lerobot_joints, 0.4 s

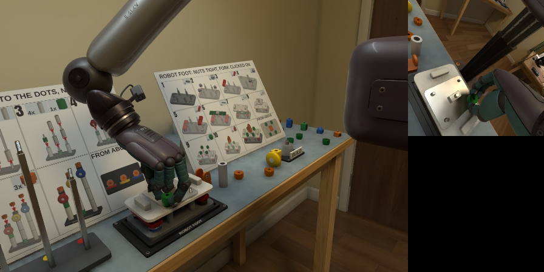R joints 0 75 42 81 139 -80 24, 430 162 76, 0 0 -100, -87 -49 0, 14, tips 16 31 124, 24 61 125, 6 60 125, -10 41 60, -21 40 54. Torso joints 866. Base. Camera 52 398 329, 71 -63 -31, -68 -73 -6
{"j1.pos": 0.2, "j2.pos": 75.5, "j3.pos": 41.7, "j4.pos": 80.6, "j5.pos": 139.1, "j6.pos": -80.5, "j7.pos": 24.0, "grip.pos": 15, "thumb_x.pos": 15.7, "thumb_y.pos": 31.4, "thumb_z.pos": 123.7, "index_x.pos": 24.0, "index_y.pos": 61.4, "index_z.pos": 125.4, "middle_x.pos": 6.5, "middle_y.pos": 60.0, "middle_z.pos": 124.6, "ring_x.pos": -9.9, "ring_y.pos": 40.6, "ring_z.pos": 59.9, "little_x.pos": -21.3, "little_y.pos": 40.0, "little_z.pos": 54.2, "t1.pos": 866.2, "forward.pos": 0.0, "left.pos": 0.0, "turn_left.pos": 0.0}

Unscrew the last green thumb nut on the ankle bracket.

{"j1.pos": -7.9, "j2.pos": 70.5, "j3.pos": 39.4, "j4.pos": 94.9, "j5.pos": 111.4, "j6.pos": -78.0, "j7.pos": -2.8, "grip.pos": 0, "thumb_x.pos": 15.9, "thumb_y.pos": 44.4, "thumb_z.pos": 120.0, "index_x.pos": 22.2, "index_y.pos": 53.1, "index_z.pos": 123.5, "middle_x.pos": 6.4, "middle_y.pos": 55.2, "middle_z.pos": 122.8, "ring_x.pos": -9.9, "ring_y.pos": 41.6, "ring_z.pos": 56.9, "little_x.pos": -21.6, "little_y.pos": 41.7, "little_z.pos": 51.2, "t1.pos": 866.2, "forward.pos": 0.0, "left.pos": 0.0, "turn_left.pos": 0.0}
